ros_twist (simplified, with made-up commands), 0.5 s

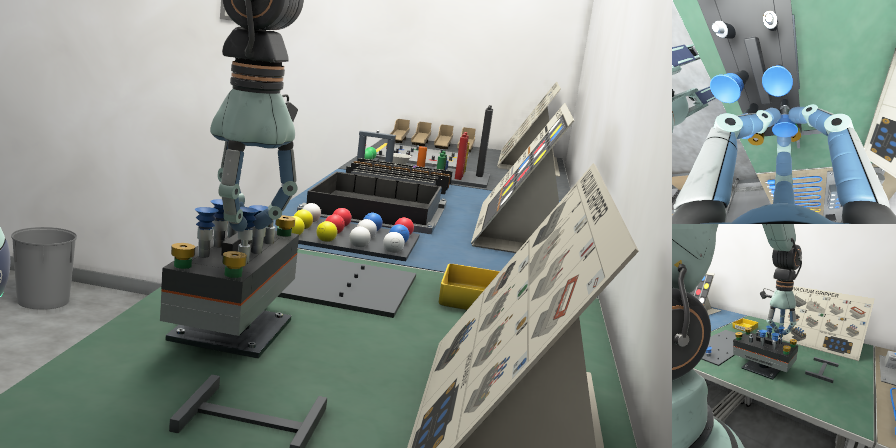R 406 -84 164, 0 0 -100, 66 -75 0, 14, tips 0 -13 145, 13 8 145, -14 8 145. Base. Camera 529 -1017 401, -2 97 -24, 99 4 10

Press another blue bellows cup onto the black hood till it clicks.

twist: {linear: {x: 0.002, y: 0.000, z: 0.002}, angular: {x: 0.00, y: 0.00, z: 0.00}}
gripper: {position: 0.002}
thumb: {thumb_x: 0.000, thumb_y: -0.002, thumb_z: 0.002}
index: {index_x: 0.000, index_y: 0.004, index_z: 0.002}
middle: {middle_x: 0.000, middle_y: 0.000, middle_z: 0.000}
cmd_vel: {linear: {x: 0.000, y: 0.000}, angular: {z: 0.000}}
